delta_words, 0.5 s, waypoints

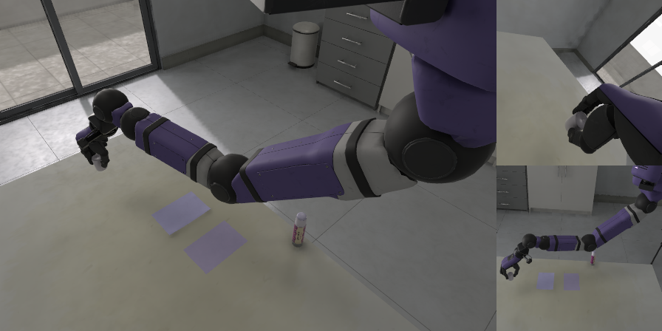R -409 611 695, 1 100 1, -86 0 51, 24, tips 15 27 121, 24 66 123, 6 68 123, -8 28 65, -17 31 57. Base. Camera 771, 0 67 74, 100 0 0

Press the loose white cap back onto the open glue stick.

R up 16 tipaway 0 close 15t501510497i499495499m499494498r500501497l500500500 B500500500
